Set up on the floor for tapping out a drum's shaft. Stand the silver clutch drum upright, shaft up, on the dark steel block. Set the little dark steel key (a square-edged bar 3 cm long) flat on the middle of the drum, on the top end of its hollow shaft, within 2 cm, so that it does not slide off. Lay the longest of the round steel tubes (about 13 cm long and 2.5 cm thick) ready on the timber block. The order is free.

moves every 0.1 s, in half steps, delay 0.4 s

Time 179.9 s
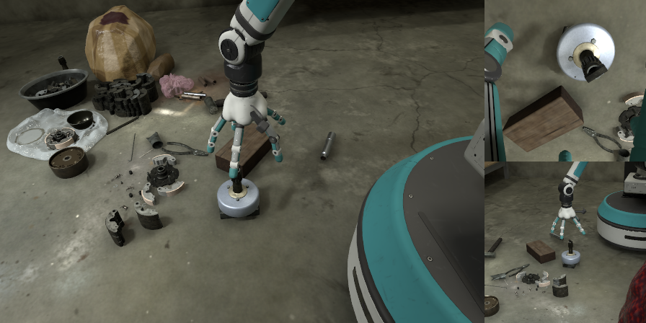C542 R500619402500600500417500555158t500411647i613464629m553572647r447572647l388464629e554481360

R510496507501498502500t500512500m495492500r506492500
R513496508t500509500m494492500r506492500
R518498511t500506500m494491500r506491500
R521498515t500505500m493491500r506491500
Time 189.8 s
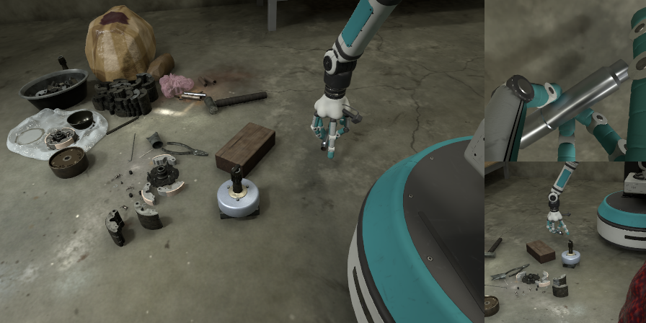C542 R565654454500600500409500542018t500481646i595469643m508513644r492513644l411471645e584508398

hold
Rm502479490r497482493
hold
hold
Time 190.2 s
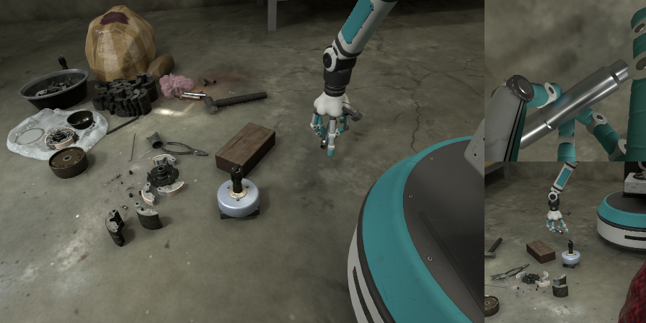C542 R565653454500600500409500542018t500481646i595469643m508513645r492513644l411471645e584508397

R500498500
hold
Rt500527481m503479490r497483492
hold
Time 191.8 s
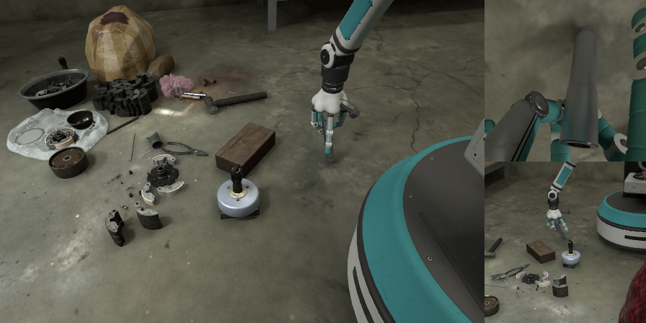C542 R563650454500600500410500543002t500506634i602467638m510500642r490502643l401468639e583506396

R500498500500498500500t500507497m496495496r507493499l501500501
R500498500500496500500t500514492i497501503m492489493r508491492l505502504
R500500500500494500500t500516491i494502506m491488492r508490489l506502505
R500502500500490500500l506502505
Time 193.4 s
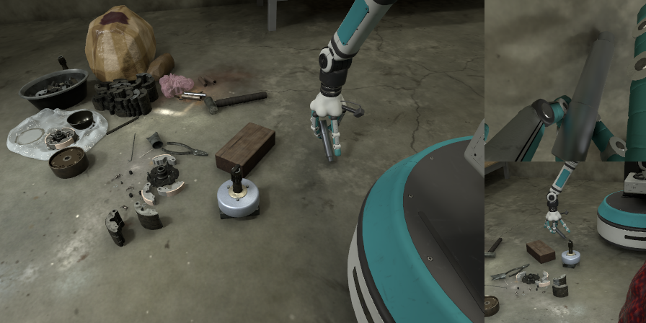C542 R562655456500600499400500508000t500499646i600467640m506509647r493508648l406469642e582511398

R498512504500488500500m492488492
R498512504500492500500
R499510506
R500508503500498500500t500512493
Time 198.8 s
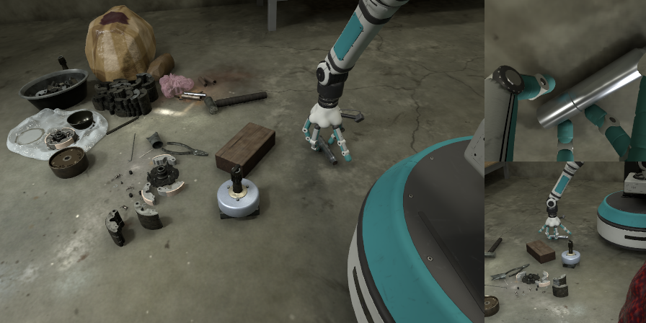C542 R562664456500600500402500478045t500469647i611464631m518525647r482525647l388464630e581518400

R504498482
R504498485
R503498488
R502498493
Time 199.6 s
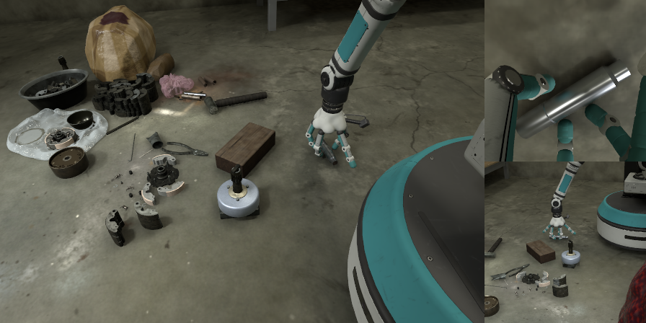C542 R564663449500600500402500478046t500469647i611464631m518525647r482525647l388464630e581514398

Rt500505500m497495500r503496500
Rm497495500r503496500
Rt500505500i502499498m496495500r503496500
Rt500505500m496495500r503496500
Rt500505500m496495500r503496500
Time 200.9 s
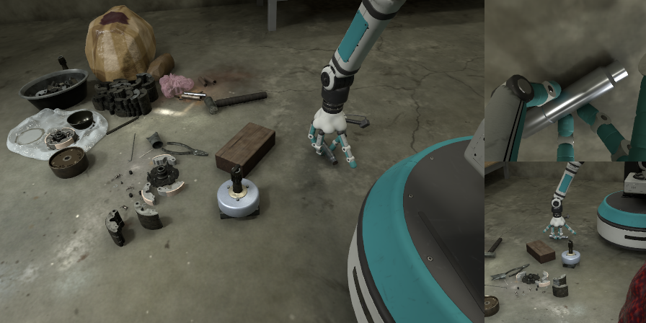C542 R564664449500600500402500478026t500478647i611464631m511517647r488517647l389464631e581514398

Ri495502504m496490495r504491496l506502504
Ri496501503
hold
Rr503491495l505502503
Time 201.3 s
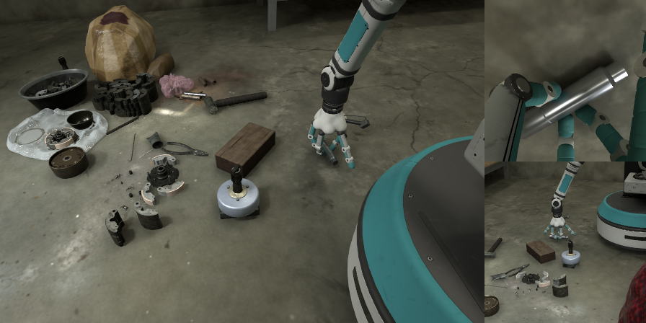C542 R564664449500600500402500478024t500479646i604466637m510516646r489517646l396466637e581514398

Rm496489495l506502504
R499494498
R499490498
R498488501
R498486501
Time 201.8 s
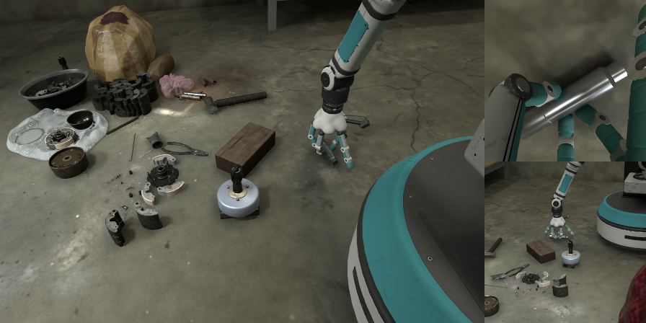C542 R564664449500600500402500478024t500479646i600467640m511516646r489516646l402468641e581514398

R497484500t500513493m497489494r502491496
R492480499500502500500
R489480498500504500500
R487482500500506500500
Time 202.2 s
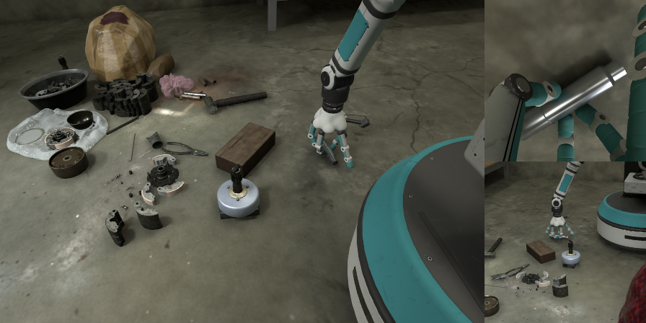C542 R563662449500600500402500478024t500479646i600467640m511516647r489516646l406469644e581513398

R486486501500508500500
R484488499500508500500i499500500m498489495r502491496
R484488499500510500500
R483488500500512500500
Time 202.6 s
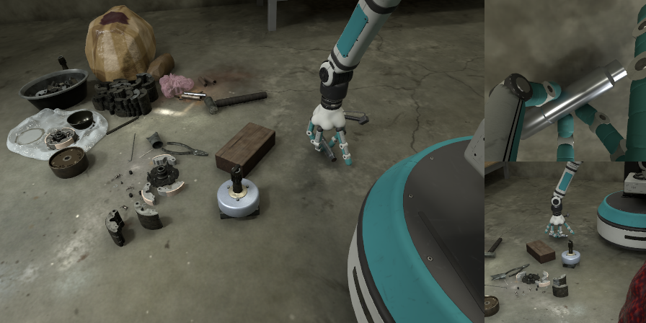C542 R562659448500600500402500481024t500479646i600467640m511516646r489516646l406470644e580510397

R484490502500512500500i496501502r501491496
R486492501500512500500i494502503
R487492500500510500500
R487494500501510502500i495502503m498488495
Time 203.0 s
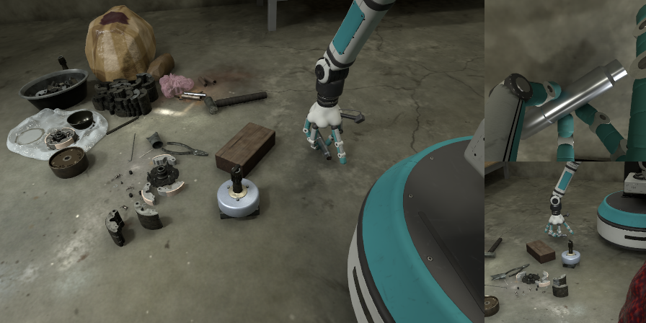C542 R558657448500600500401500488024t500479646i599468640m511516646r489516646l406470644e578509396

R488494501501508502500i495502502
R492494499500506500500
R494494499
hold
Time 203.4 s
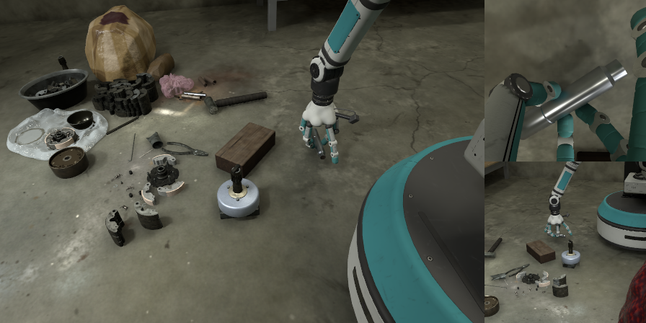C542 R555656448500600500400500496024t500479646i594469643m511516646r489516646l406470644e577509395

Rm498488495r500490497
R500496500
hold
hold
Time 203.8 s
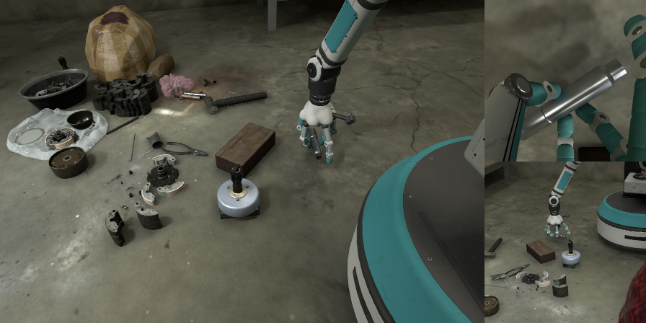C542 R553656448500600500400500500024t500478646i589471645m511516647r489516646l406470644e576509395

R497494500500502500500
R497492500
R496488501500504500500
R493484500500506500500
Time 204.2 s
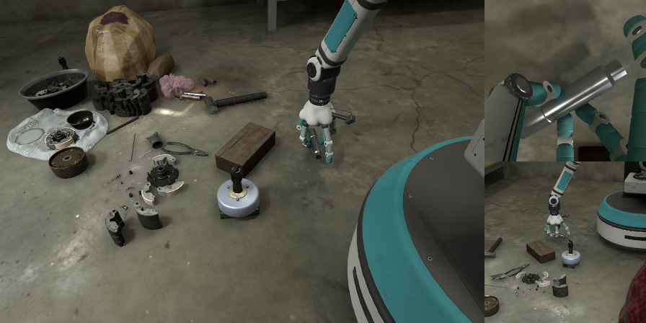C542 R553656449500600500400500500024t500478646i589471645m511515647r488516646l406470644e576509395

R488480501500506500500m500488495
R484478502500508500500
R482476503500510500500
R480476503500510500500
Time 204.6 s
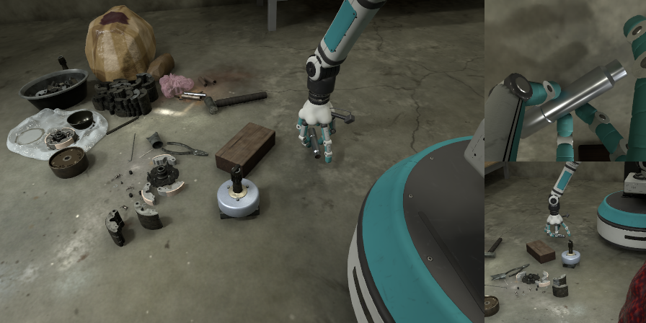C542 R552655448500600500400500503024t500478646i589471645m511515647r488515646l406470644e576508395

R476474501500510500500
R473472497500512500500
R471472501500514500500
R468474504500514500500
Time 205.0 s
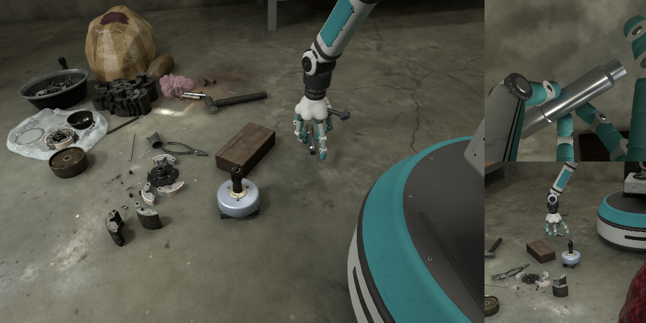C542 R549650449500600500400500509024t500478646i589471645m512515647r488515646l406470644e574506393

R464478502500514500500
R463480500501514502500t500515492r499491496
R460482500501514502500
R457480502500514500500
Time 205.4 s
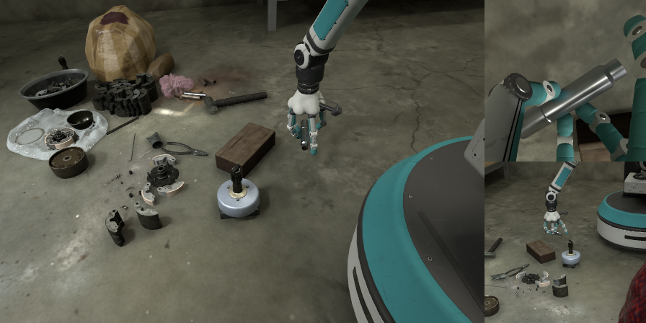C542 R543645449500600500402500519024t500478646i589471645m512515647r488515646l406470644e572504391

R457484502500516500500
R454486499500516500500
R454488499498514501500
R453488500498514501500
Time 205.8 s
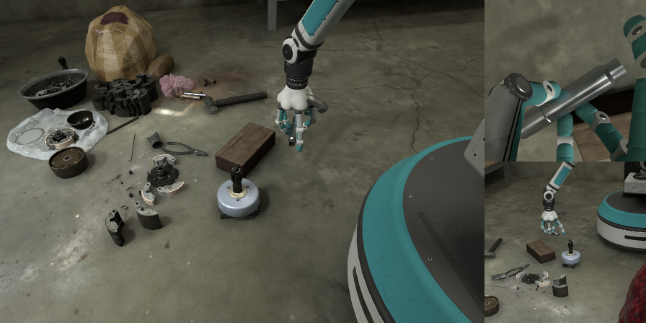C542 R534642450500600500404500529024t500478646i589471645m512515647r488515646l406470644e568504389

R453492500501514502500
R454494499501512502500
R457494499500512500500
R459496498500510500500
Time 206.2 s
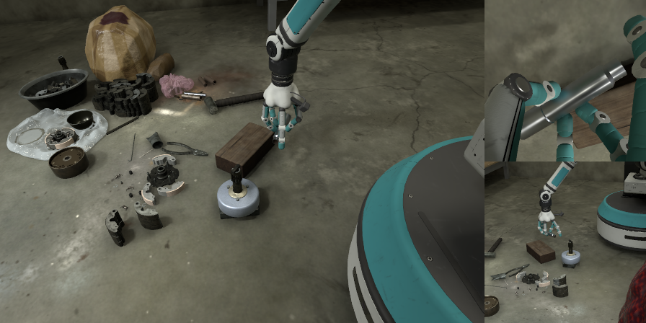C542 R524640450500600500408500540024t500478646i589471645m512515647r488515646l406470644e563507388

R460498500501510502500
R463498500501510502500
R466502501500508500500
R467502502500506500500
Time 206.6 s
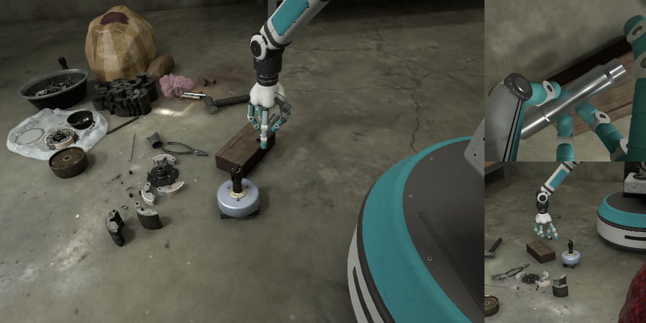C542 R514639450500600500413500549024t500478646i589471645m512515647r488515646l406470644e559512386

R470504500
R473504497501502502500m500489495r498491497
R477508499
R481510501
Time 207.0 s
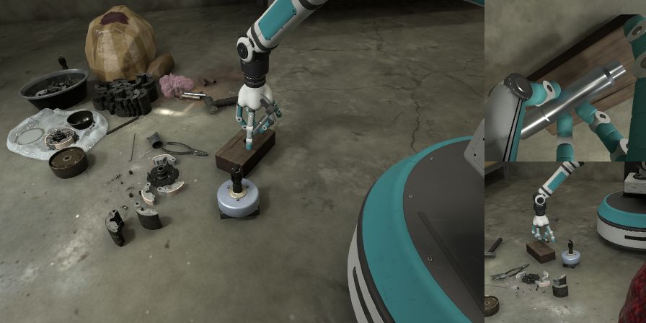C542 R506641450500600500416500555024t500478646i589471645m512515647r488515646l406470644e556518385

R488510501
R494506499
R498504501
hold
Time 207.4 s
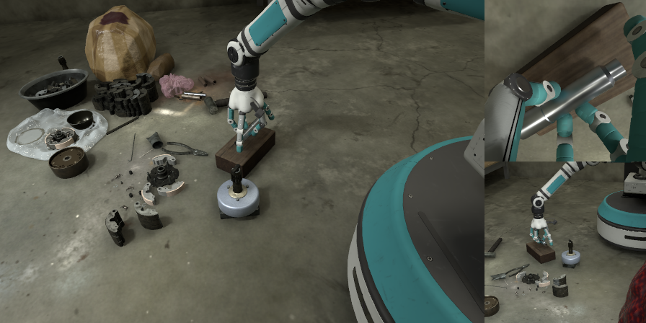C542 R500643450500600500417500556024t500478646i589471645m512515647r488515646l406470644e554523385

R501498502
hold
hold
hold
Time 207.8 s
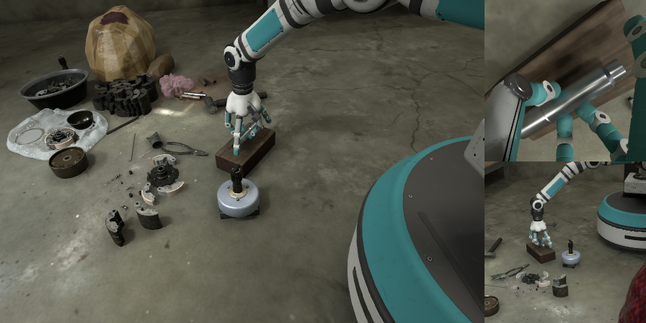C542 R499645450500600500417500556024t500478646i589471645m512515647r488515646l406470644e553526385

hold
R502496499
R502498499
R501500502t500516491r498491497
R500500500499502498500
R500502500
R500502500
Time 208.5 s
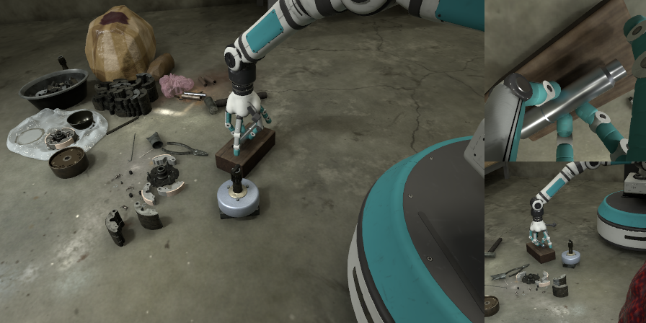C542 R499646450500600500417499556024t500478646i589471645m512515647r488515646l406470644e553526385

R500502500
R500502500
R500502500
R502502499
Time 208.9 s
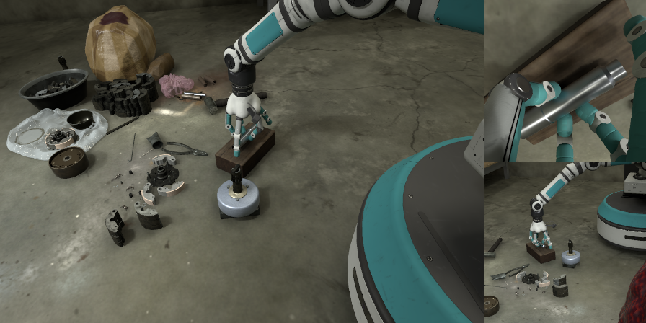C542 R499647450500600500418501557024t500478646i589471645m512515647r488516646l406470644e553528385

R500500500
R500500500
hold
hold
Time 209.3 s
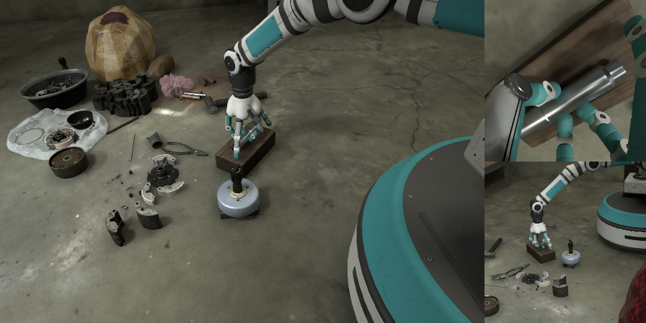C542 R499649450500600500418501557024t500478646i589471645m512515647r488516646l406470644e553529385

Rt500514493m501491497r497493498
R502500499t500512493
R502502499t500506497m501496499r499497499
Rt500499500m500499500r500499500
Rm501500500r499500500
Rm501500500r499500500
Rt500499500m501501500r499501500
Ri502499499m501501500r499501500l499500499
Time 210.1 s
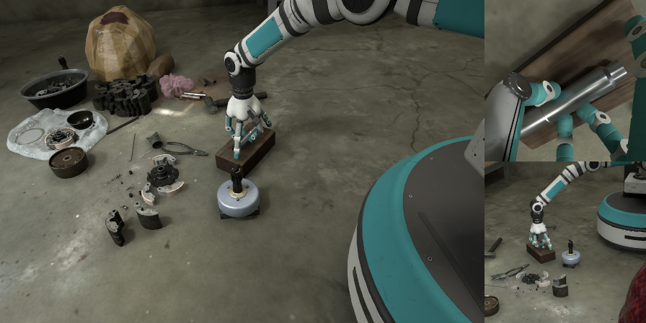C542 R499649450500600500418500557026t500478646i589471645m512516647r488516646l406470644e553530385

R500498500t500497500i503499499m503503500r497503500l498499499
Rm503503499r497503499
Rt500499500
Ri511497494r499501500l492497494
Ri515495491l488496491
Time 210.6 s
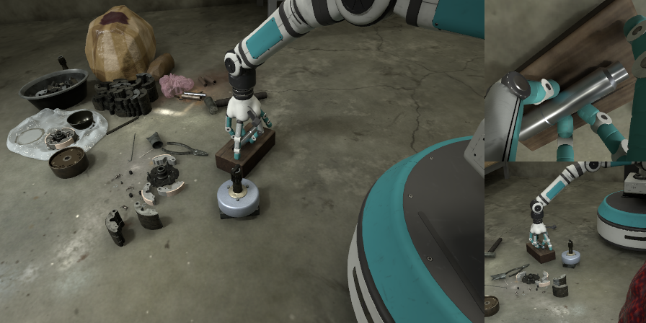C542 R499649450500600500418500557030t500476646i590471644m513518647r487518647l406470643e553530385

Ri515495490
Ri510497492l490497492
Rl493498494
Ri504499497
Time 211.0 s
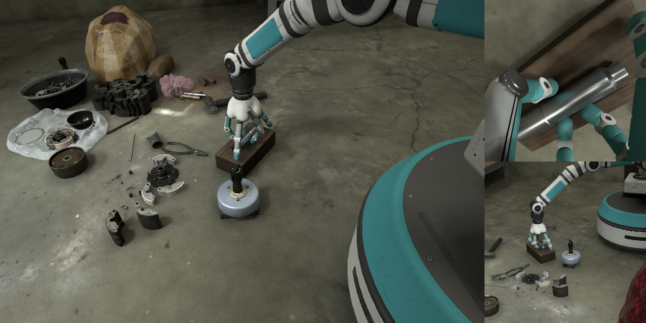C542 R499649450500600500418501557035t500474646i597469641m515521646r484521646l401468640e553530385

Rt500496500m502503500r498504500
R500496500t500492500m504506500r496506500
R500492500t500496500i504499497m502503500r498503500l499500499
R501490502t500496500i504499496m503504500r497504500
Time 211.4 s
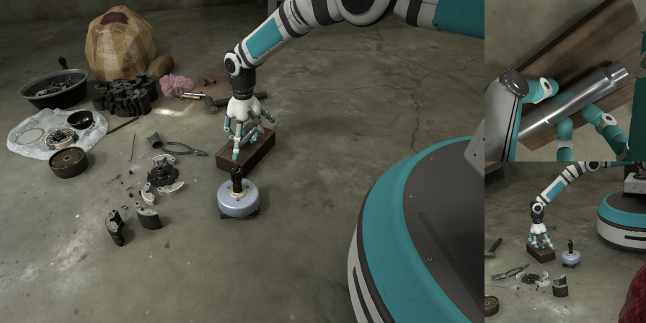C542 R499649450500600500418500557035t500474646i606466635m515521646r484521646l389464631e553530385

R503488500i504499496
R502486499t500495500m503505500r497505500
R500482497t500497500m502503500r498503500
R500480497t500495500m503505500r497504500
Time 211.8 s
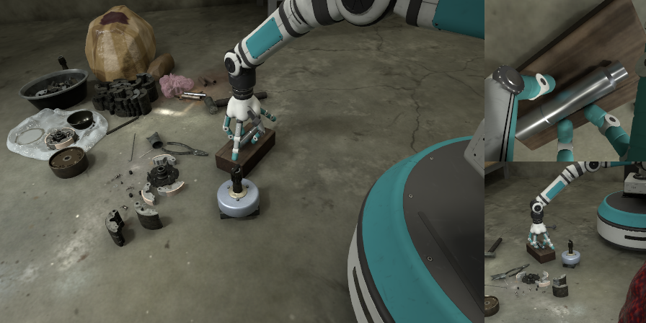C542 R499649450500600500418500557046t500469646i610465632m518525646r482525646l388463630e553529385

R500476500t500497500m502502500r498502500
R500476500t500495500m503504500r497504500
R500474500t500497500r498502500
R500470500t500495500m503505500r497505500
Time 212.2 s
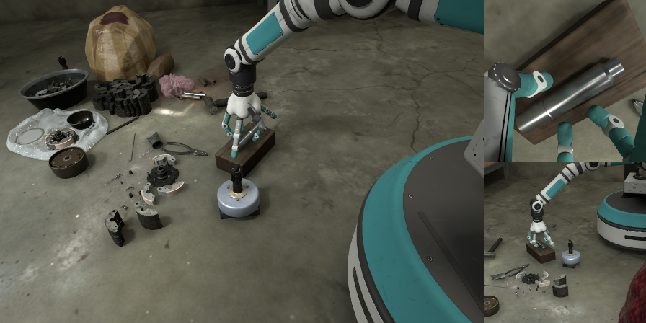C542 R499646450500600500418500557055t500465646i613464629m521529646r479529646l387463629e553526385

R502470499t500497500m502502500r498502500
R502468499t500495500m503504500r497505500
R502468499t500497500m501502500r498502500
R503466498t500495500m503505500r497505500
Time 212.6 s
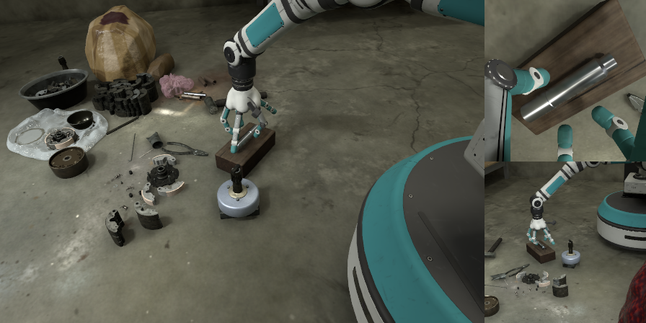C542 R499641450500600500418500557064t500460646i613464629m524532646r476532646l387463629e554521384

R503466498t500498500m502502500r499502500
R503466498t500495500m503504500r497504500
R506468498t500498500m502502500r498502500
R506468498t500495500m503505500r497505500
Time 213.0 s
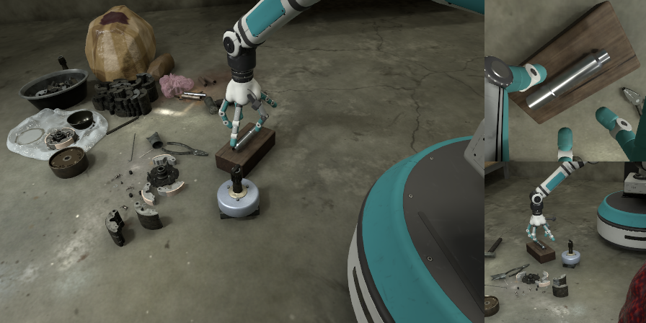C542 R500634450500600500418500557073t500455646i613464629m526536646r474536647l387463629e554516384

R506470498t500498500m501502500r498502500
R506470498t500495500m503504500r497504500
R505470496t500498500m501502500r499502500
R506468495t500495500m503504500r497504500
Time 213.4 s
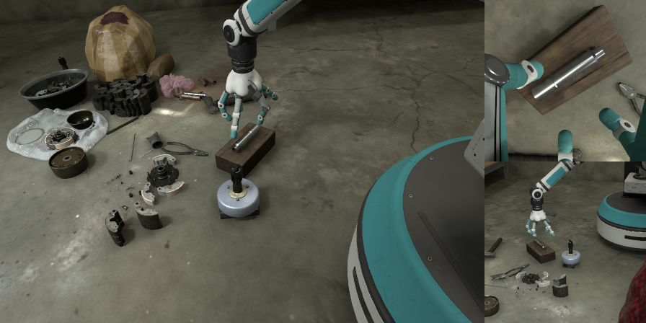C542 R501627449500600500418500557082t500451646i613464629m529539646r471539646l387463629e556510383

R508470494t500498500m502502500r499502500
R508472494t500495500m503504500r497504500
R508474494t500498500m502502500r498502500
R511474494t500495500m503504500r497504500
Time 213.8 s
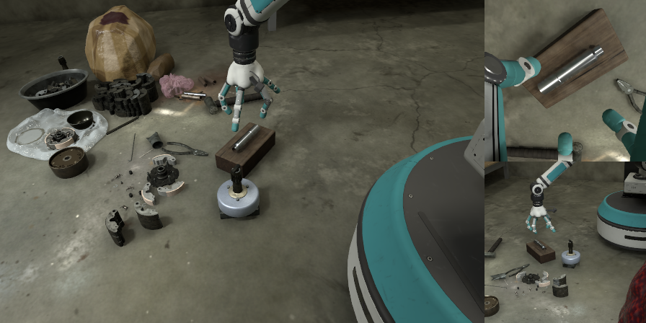C542 R502621449500600500418500557090t500447646i613464629m531543646r469543646l387463629e557504381

R511478494t500498500m501502500r499502500
R509482496t500495500m503504500r497504500
R508484494t500493500m504506500r496506500
R509484496t500490500m506508500r494508500
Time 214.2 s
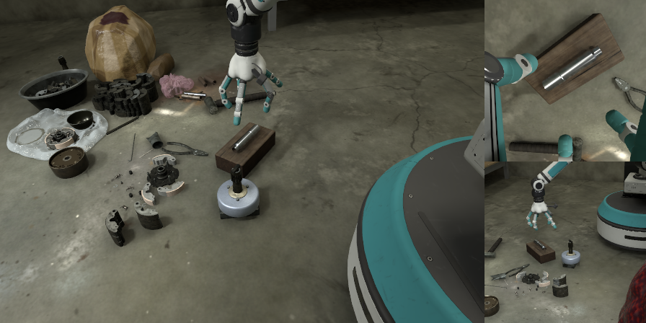C542 R503616448500600500418500557098t500443646i613464629m534546646r466546647l387463629e559499380

R508486497t500489500m507509500r493509500
R506486498t500489500m507510500r493510500
R506490498t500489500m507510500r493510500
R506494498t500488500m507510500r493510500
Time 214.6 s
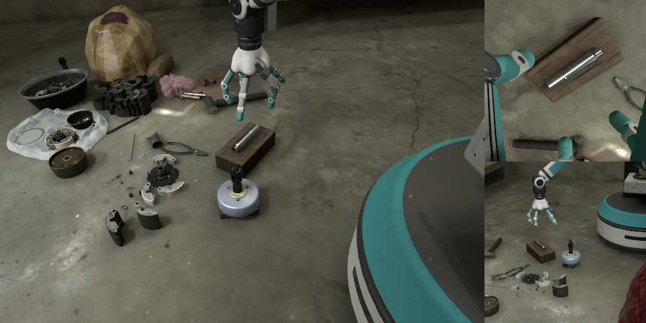C542 R505612446500600500418500557111t500436647i613464629m537551646r463551647l387463629e560495379

Rt500490500m507509500r493509500
R500496500t500490500m506508500r494508500
Rm504505500r496505500
hold
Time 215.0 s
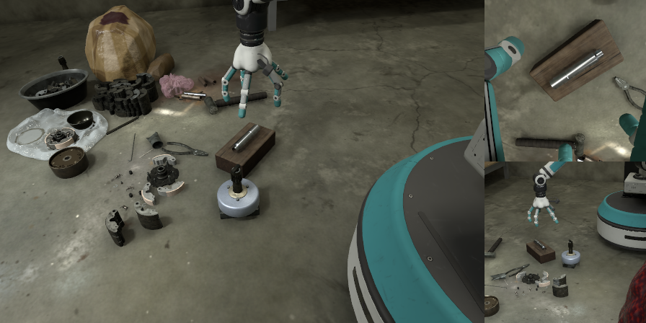C542 R507610446500600500418500557139t500422647i613464629m546563647r454563647l387463629e561493379

hold
hold
hold
hold
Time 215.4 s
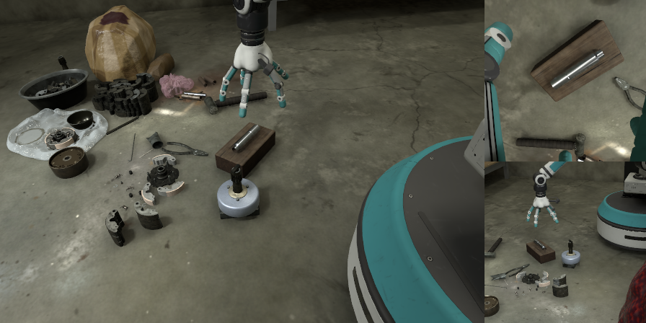C542 R507610446500600500418500557158t500410647i613464629m553572647r447573647l387463629e561493378

hold
hold
hold
hold
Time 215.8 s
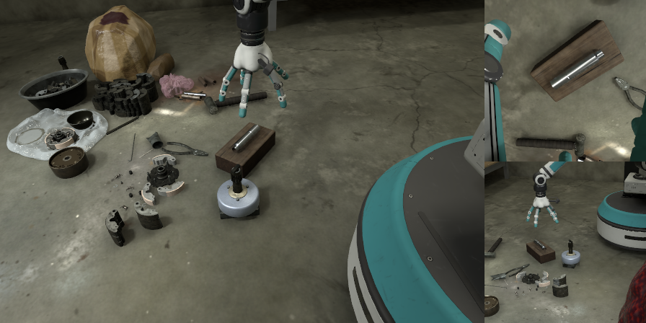C542 R507610446500600500418500557158t500410647i613464629m553573647r447573647l387463629e561493379

hold
hold
hold
hold
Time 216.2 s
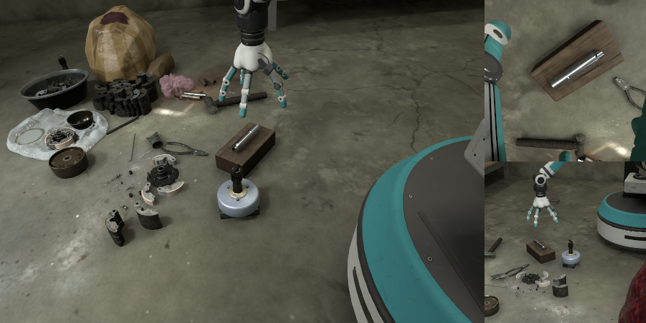C542 R507610446500600500418500557158t500410647i613464629m553573647r447573647l387463629e561493379

done
